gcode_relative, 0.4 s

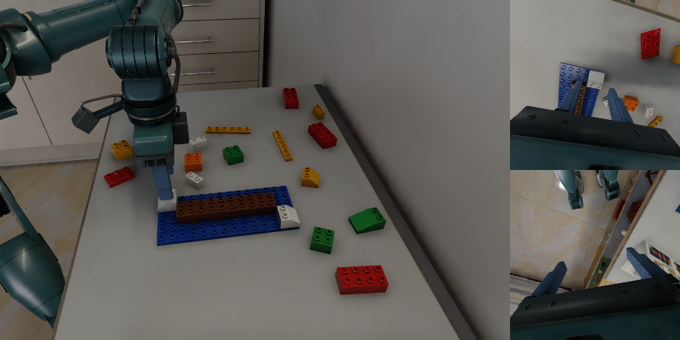R 351 -34 285, 0 0 -100, 0 100 0, 110. L 292 370 72, 1 0 -100, -83 55 0, 47. Base. Camera 691 183 463, -54 52 -66, 68 73 2

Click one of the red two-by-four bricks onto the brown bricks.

T2 G91 G1 X-7.6 Y31.9 Z7.3 A-0.1 B0.1 C8.8 S56.4
